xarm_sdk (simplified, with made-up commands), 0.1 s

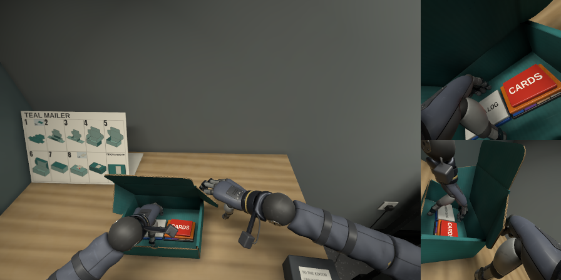R 467 0 979, 25 35 -90, 52 74 43, 88, tips 15 -5 124, 15 96 125, 3 100 125, -12 98 122, -27 98 106. L 439 191 876, 2 1 -100, -100 -2 -2, 90, tips 13 6 124, 21 -98 125, 2 -99 125, -12 -99 122, -28 -99 105. Base. Camera 132 -1 1521, 77 2 -64, 3 -100 0
right.set_servo_cartesian([467.4, 0.2, 978.6, 154.7, 0.0, 144.7])
right.set_gripper_position(775)
right.move_thumb(14.9, -4.8, 124.1)
right.move_index(15.4, 95.8, 125.1)
right.move_middle(3.4, 99.7, 125.1)
right.move_ring(-12.1, 98.3, 122.1)
right.move_little(-27.4, 97.5, 105.9)
left.set_servo_cartesian([439.1, 190.6, 876.0, -178.8, 0.4, -88.9])
left.set_gripper_position(798)
left.move_thumb(13.5, 6.4, 124.0)
left.move_index(20.5, -98.2, 124.9)
left.move_middle(2.3, -99.3, 125.1)
left.move_ring(-12.2, -98.5, 121.6)
left.move_little(-27.8, -98.6, 105.4)
base.move(0.0, 0.0, 0.0)

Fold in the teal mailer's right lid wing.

right.set_servo_cartesian([464.1, 19.6, 976.5, 155.4, 0.0, 142.2])
right.set_gripper_position(813)
right.move_thumb(15.1, -4.5, 124.2)
right.move_index(26.8, 105.7, 123.2)
right.move_middle(3.9, 98.7, 125.2)
right.move_ring(-12.1, 98.2, 121.9)
right.move_little(-27.5, 98.4, 105.6)
left.set_servo_cartesian([438.4, 190.3, 863.8, -179.9, -0.1, -88.9])
left.set_gripper_position(683)
left.move_thumb(20.7, 0.0, 125.9)
left.move_middle(4.4, -106.0, 126.1)
left.move_ring(-12.2, -98.7, 121.6)
left.move_little(-27.8, -98.6, 105.5)
